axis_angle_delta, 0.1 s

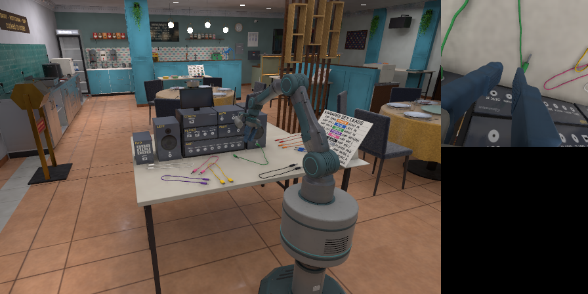R 610 179 923, 7 20 -98, -26 95 18, 21. Base. Camera -973 705 1511, 91 -20 -36, -22 -98 -1

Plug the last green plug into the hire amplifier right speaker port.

position: 0.8 2.2 -2.2; rotation: 0.86 0.50 -0.09 5.3; gripper: 2.1
